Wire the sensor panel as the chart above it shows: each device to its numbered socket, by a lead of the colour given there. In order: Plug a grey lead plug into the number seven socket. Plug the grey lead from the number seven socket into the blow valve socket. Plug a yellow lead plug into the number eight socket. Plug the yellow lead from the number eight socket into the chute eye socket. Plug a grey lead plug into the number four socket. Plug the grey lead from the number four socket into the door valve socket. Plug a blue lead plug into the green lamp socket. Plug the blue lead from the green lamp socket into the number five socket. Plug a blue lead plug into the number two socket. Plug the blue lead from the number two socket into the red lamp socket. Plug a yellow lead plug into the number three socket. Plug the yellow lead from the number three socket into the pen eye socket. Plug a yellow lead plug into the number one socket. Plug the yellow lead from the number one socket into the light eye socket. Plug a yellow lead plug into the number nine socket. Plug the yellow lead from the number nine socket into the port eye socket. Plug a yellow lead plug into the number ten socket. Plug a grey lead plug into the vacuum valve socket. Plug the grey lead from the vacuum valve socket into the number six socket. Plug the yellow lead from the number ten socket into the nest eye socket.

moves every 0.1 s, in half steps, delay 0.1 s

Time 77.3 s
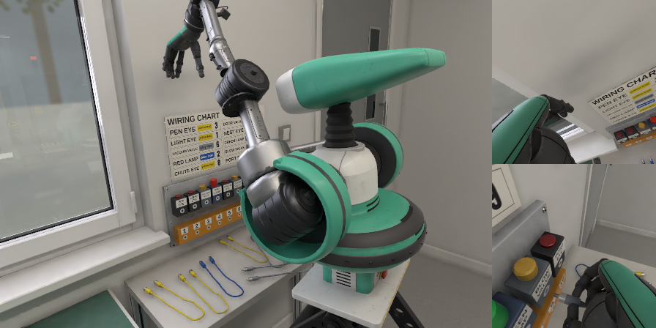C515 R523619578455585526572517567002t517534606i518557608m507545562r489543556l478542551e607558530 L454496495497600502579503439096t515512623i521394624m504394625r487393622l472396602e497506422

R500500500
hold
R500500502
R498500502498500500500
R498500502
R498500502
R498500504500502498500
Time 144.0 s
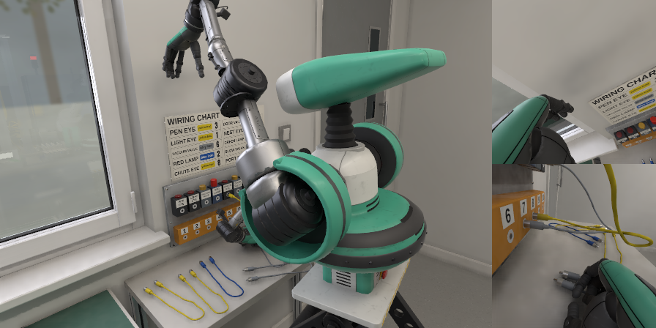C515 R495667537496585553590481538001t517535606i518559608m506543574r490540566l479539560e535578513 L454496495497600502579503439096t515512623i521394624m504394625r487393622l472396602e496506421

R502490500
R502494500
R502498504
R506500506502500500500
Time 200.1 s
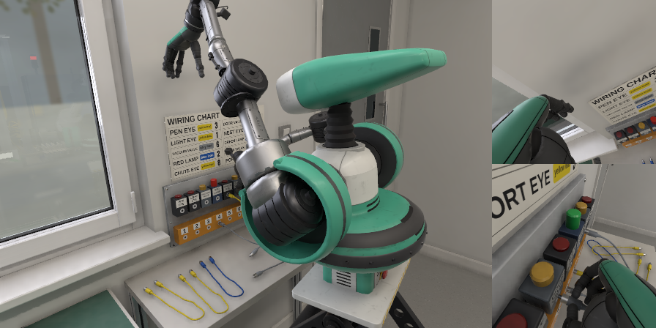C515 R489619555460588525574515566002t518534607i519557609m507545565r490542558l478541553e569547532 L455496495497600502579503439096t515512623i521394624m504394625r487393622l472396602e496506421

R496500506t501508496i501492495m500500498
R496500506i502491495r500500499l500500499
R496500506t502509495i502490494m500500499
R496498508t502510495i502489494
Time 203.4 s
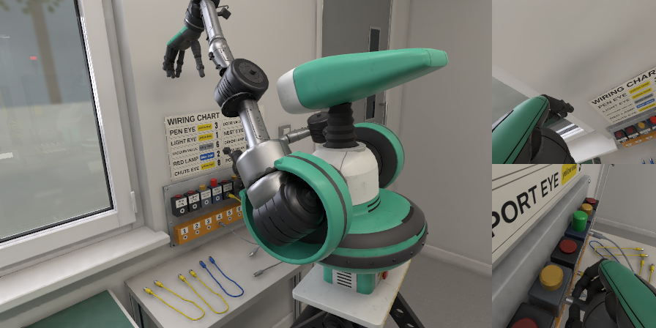C515 R487619557460588525574515566001t515535606i518557609m507545563r490543556l478541551e567548532 L455495495497600502579503439096t515512623i521394624m504394625r487393622l472396602e496506421

hold
R493498510
hold
R491498510t507520488
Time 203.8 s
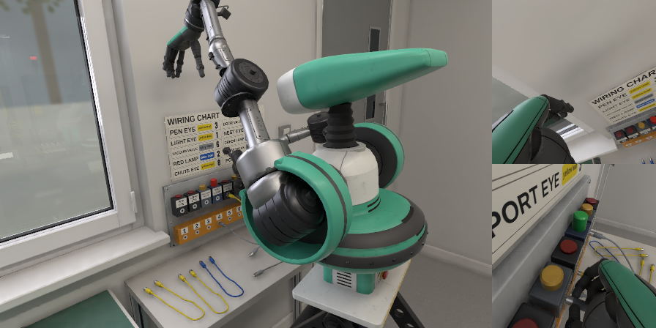C515 R487619557460588525574515566001t515534606i518556609m507545563r490543556l478541551e567548532 L455495495497600502579503439096t515512623i521394624m504394625r487393622l472396602e496506421

R491500510
hold
R491500510
R491500512
R489500511
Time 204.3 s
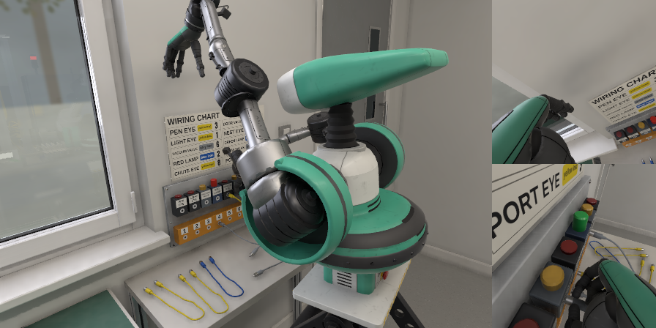C515 R487619557460588525574515566001t515534606i518556609m507545563r490543556l478541551e567548531 L455495495497600502579503439096t515512623i521394624m504394625r487393622l472396602e496506421

hold
hold
hold
Rt506521487
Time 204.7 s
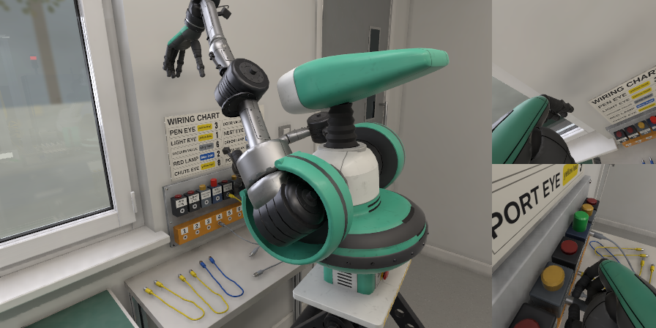C515 R487619557460588525574515566001t515535606i518557609m507545563r490543556l478541551e566548531 L455495495497600502579503439096t515512623i521394624m504394625r487393622l472396602e496506421

Rt506523486i505479484
R489500511
R489500513i505478484
hold
R487498515
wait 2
R487500515
hold
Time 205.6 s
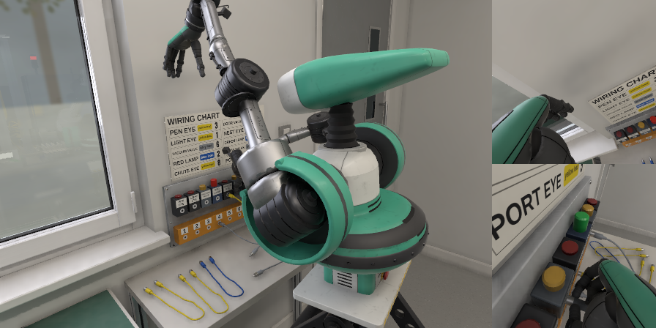C515 R487619557460588525574515566001t514535606i518557609m507545563r490543556l478541551e566548531 L455495494497600502579504439096t515512623i521394624m504394625r487393622l472396602e496506421

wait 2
R489500513
hold
R491500512
R493500510
R494500508
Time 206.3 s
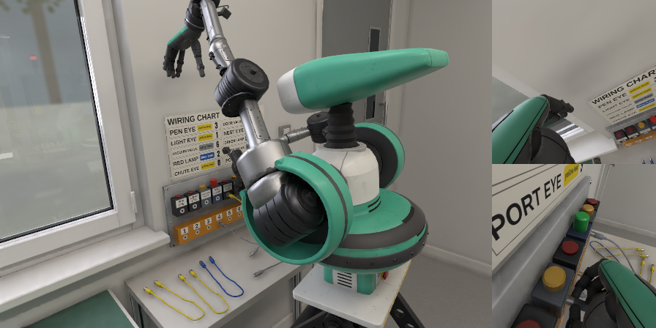C515 R487619557460588525574515566001t514535606i518557609m507545563r490543556l478541551e566548531 L455495495497600502579503439096t515512623i521394624m504394625r487393622l472396602e496506421

hold
R496500506
hold
R498500504
R498500502
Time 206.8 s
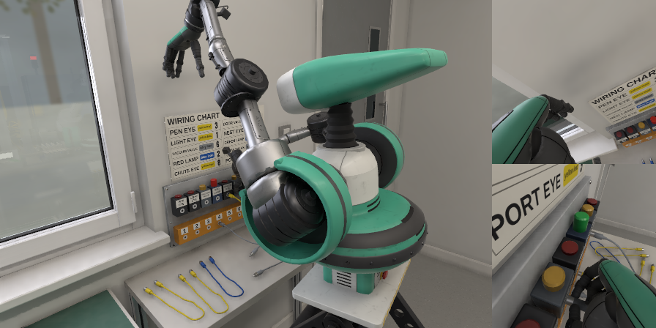C515 R487619557460588525574515566001t515535606i519557609m507545563r490543556l478541551e567548532 L455495495497600502579503439096t515512623i521394624m504394625r487393622l472396602e496506421

hold
R500500500t505523485i505478483
hold
R502498498
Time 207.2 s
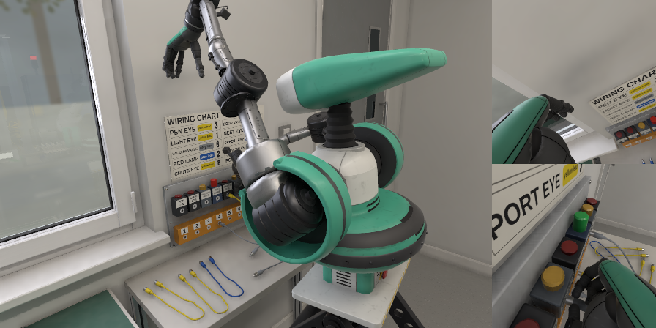C515 R487619557460588525574515566001t515534606i519556609m507545563r490543556l478541551e567548532 L454496495497600502579503439096t515512623i521394624m504394625r487393622l472396602e496506421

Rt505521486i505479484
R502500496t504520488i504480486
Rt504517490i504483488m500501499l500501499
Rt503515492i503485490
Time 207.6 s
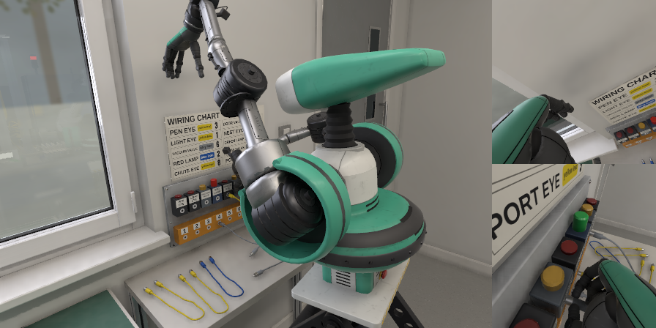C515 R487619557460588525574515566001t516534607i519556609m507545563r490543556l478542551e567548532 L454496496497600502579503439096t515512623i521394624m504394625r487393622l472396602e496506421

Rt504517490i504483488
Rt504520488i505481486
Rt504523485i505478483m500499500l500500501
R504498496
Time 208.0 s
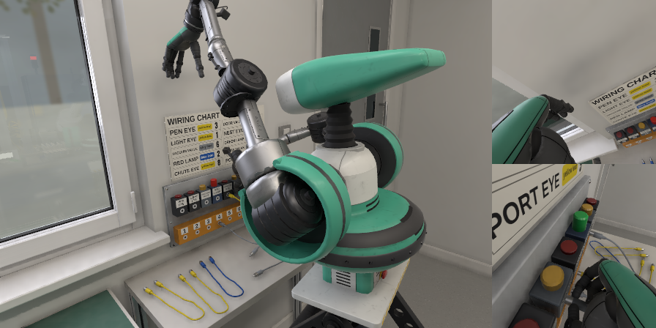C515 R487619557460588525574515566002t516534607i518556609m507546562r490543556l478542550e567548532 L454496495497600502579503439096t515512623i521394624m504394625r487393622l472396602e496506421

hold
R500498498
hold
R502498500
